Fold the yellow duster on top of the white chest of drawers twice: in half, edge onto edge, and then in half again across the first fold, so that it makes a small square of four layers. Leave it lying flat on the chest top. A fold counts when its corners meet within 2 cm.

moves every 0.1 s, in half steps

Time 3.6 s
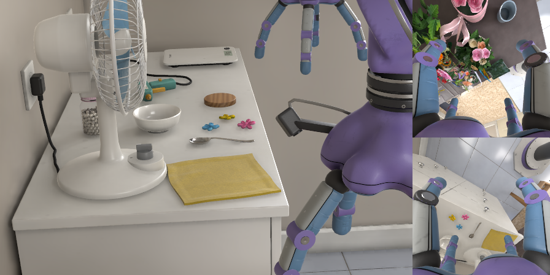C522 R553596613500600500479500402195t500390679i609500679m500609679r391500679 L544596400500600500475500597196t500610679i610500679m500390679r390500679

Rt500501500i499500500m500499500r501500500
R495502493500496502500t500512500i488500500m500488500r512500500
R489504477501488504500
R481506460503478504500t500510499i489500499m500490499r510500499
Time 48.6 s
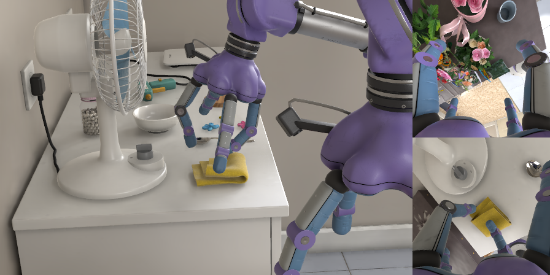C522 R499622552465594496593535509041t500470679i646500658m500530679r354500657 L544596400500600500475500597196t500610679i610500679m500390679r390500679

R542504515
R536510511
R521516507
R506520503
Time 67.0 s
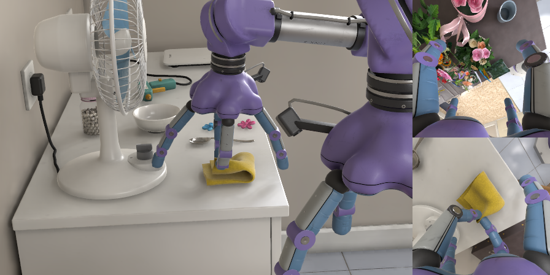C522 R503627543491599507508507401001t500488674i615500677m500509672r384500677 L544596400500600500475500597196t500610679i610500679m500390679r390500679

R490492499
R486496502
R486500502
R486500500
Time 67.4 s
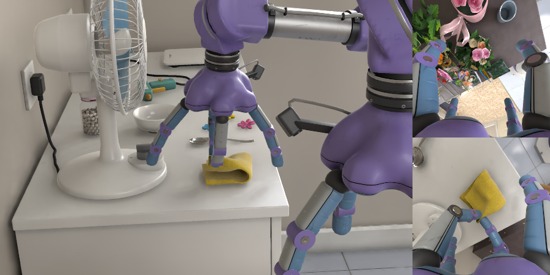C522 R500626543491599507508507401001t500488674i615500677m500509672r384500677 L544596400500600500475500597196t500610679i610500679m500390679r390500679

hold
hold
hold
hold
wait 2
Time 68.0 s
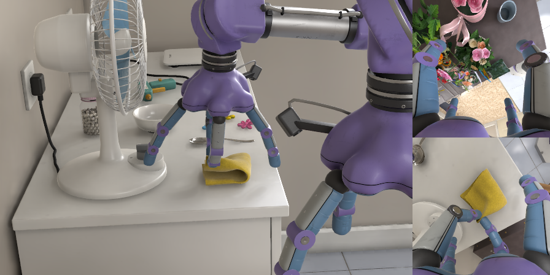C522 R499626543491599507508508401001t500488674i615500677m500509672r384500677 L544596400500600500475500597196t500610679i610500679m500390679r390500679

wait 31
Rm500481487
hold
hold
R498502500t500514492
R496506501
R496512503
R496514503t500514491m500480486
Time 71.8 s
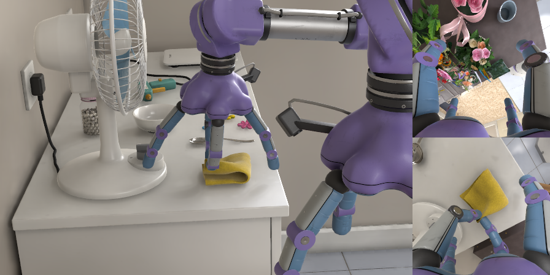C522 R499628543491599507508507401001t500488675i615500677m500509673r384500677 L544596400500600500475500597196t500610679i610500679m500390679r390500679

R498514500
R500510500496500501500
R500504500492500501500m500481487
R500500500490498499500t500512493m500483489
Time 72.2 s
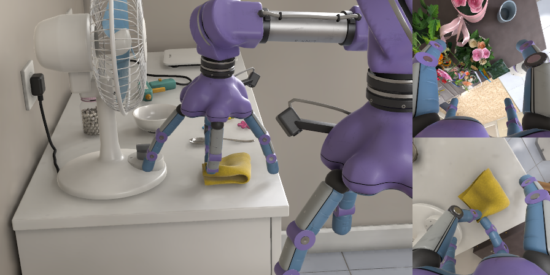C522 R498630543491600503508504400001t500488675i615500677m500509673r384500677 L544596400500600500475500597196t500610679i610500679m500390679r390500679

R499500494492498499500t500511493m500484490
R499500494494500499500t500507496i508500496m500490494r492500496
R499498494t500497501i517500491m500503501r483500491
R501498496496500501500t500490503i527500483m500512505r473500482
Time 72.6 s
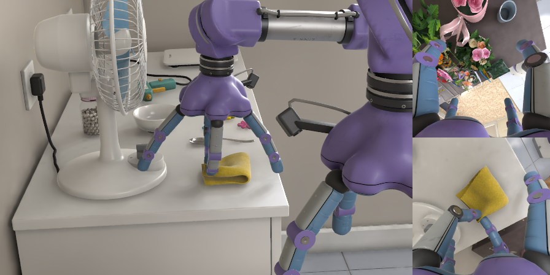C522 R498629542491600499508500400005t500486676i628500671m500511674r372500671 L544596400500600500475500597196t500610679i610500679m500390679r390500679

R501500494496500501500t500487504i522500485m500516506r478500484
R499500494496500499500t500489503i513500489m500515505
R499498492m500509502
R499500494498500500500t500496500i502500498m500505500
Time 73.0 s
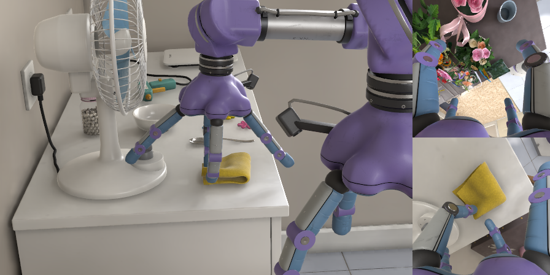C522 R499629540492600497508497400034t500473679i642500661m500527679r355500658 L544596400500600500475500597196t500610679i610500679m500390679r390500679

R501500494498500500500i503500497
Ri503500497
R500500498i505500496r499500500
Ri505500496
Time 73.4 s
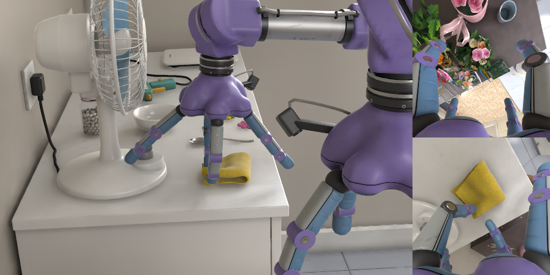C522 R499629539492600496508497400038t500471679i642500661m500528679r353500657 L544596400500600500475500597196t500610679i610500679m500390679r390500679

hold
hold
R499492496
R499488492
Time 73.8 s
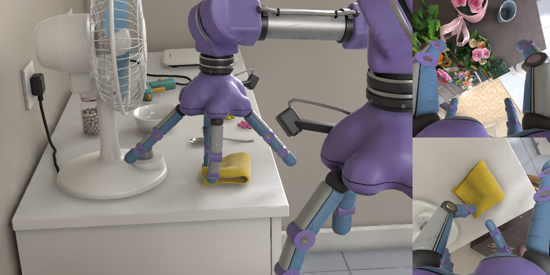C522 R498628539491600496508497400038t500471679i646500658m500528679r354500657 L544596400500600500475500597196t500610679i610500679m500390679r390500679

R500490486
R500498484
R500504484
R500510486
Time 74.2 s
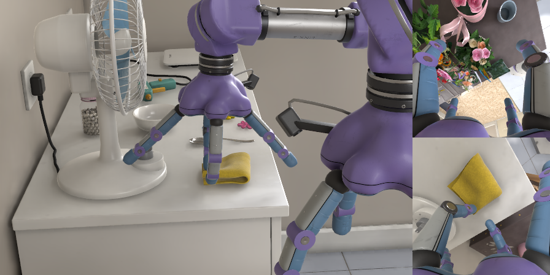C522 R498628536492600496508497400038t500471679i646500658m500528679r354500658 L544596400500600500475500597196t500610679i610500679m500390679r390500679

R499512490
R499510492
R501494496
R506478499
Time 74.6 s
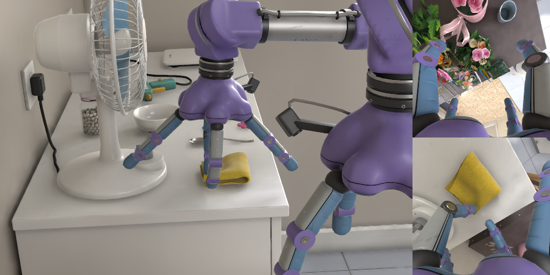C522 R499628534491600496509497400038t500471679i646500658m500528679r354500658 L544596400500600500475500597196t500610679i610500679m500390679r390500679

R510466501
R512462502
R510464501
R506472501
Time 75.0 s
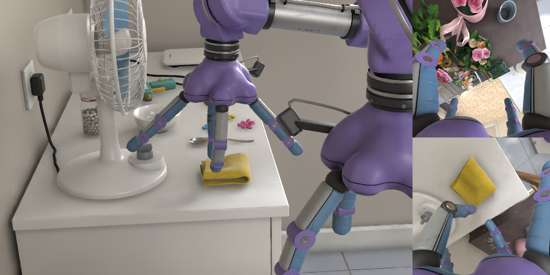C522 R501621534491600496508497400038t500471679i646500658m500529679r354500658 L544596400500600500475500597196t500610679i610500679m500390679r390500679

R504486501
hold
hold
hold
R513492506t500495500m500506500
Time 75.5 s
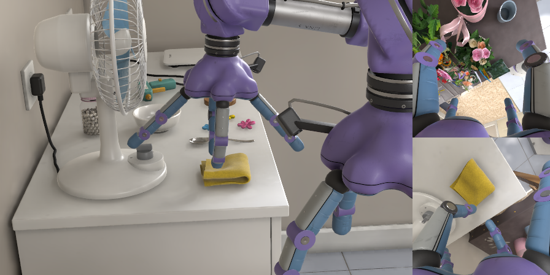C522 R501620535491600496508497400038t500471679i646500658m500529679r354500658 L544596400500600500475500597196t500610679i610500679m500390679r390500679

R530482514t500489500m500511500
R550472524
R561466532
R565462546
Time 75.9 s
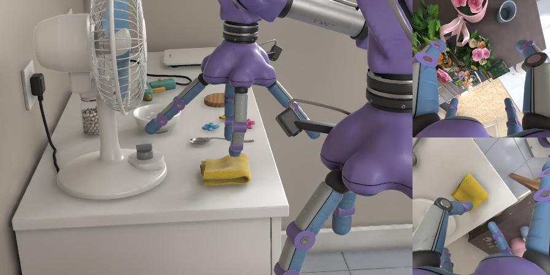C522 R511614539490599496508497400058t500461679i646500658m500539679r354500658 L544596400500600500475500597196t500610679i610500679m500390679r390500679

R563464562
R550470576
R538476586
R530478591
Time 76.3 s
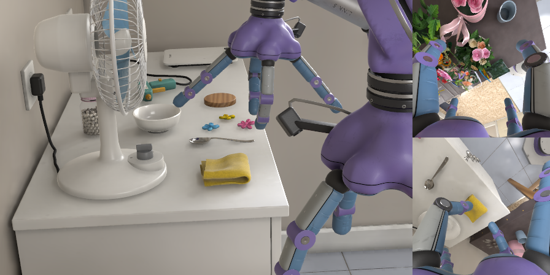C522 R522607554490599496508497400059t500460679i646500658m500539679r354500658 L544596400500600500475500597196t500610679i610500679m500390679r390500679

R528480593
R526482589
R523486582
R518488562
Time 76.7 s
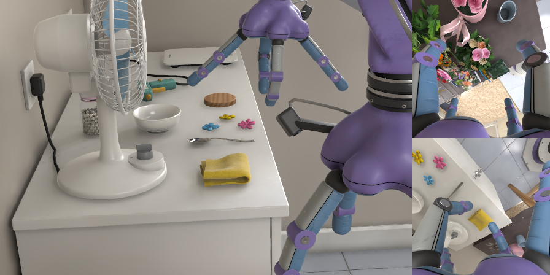C522 R527603573491599496509497400059t500460679i646500658m500539679r354500658 L544596400500600500475500597196t500610679i610500679m500390679r390500679

R511492541
R505496520
hold
hold
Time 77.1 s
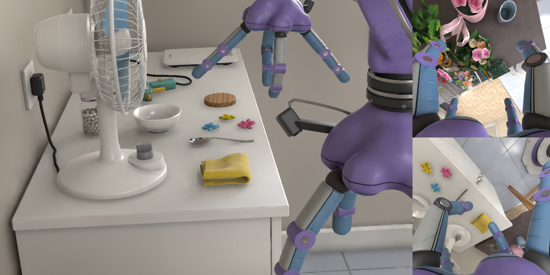C522 R529602579491600496509497400059t500460679i646500658m500539679r354500658 L544596400500600500475500597196t500610679i610500679m500390679r390500679

hold
hold
hold
hold
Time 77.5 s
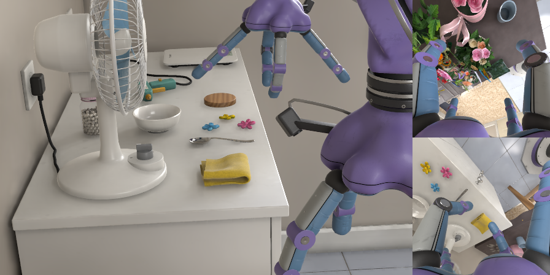C522 R529602578492600496509497400059t500460679i646500658m500539679r354500658 L544596400500600500475500597196t500610679i610500679m500390679r390500679

hold
hold
hold
hold
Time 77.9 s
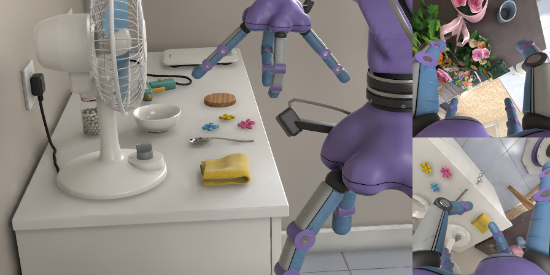C522 R529602578492600496509497400059t500460679i646500658m500539679r354500658 L544596400500600500475500597196t500610679i610500679m500390679r390500679

done
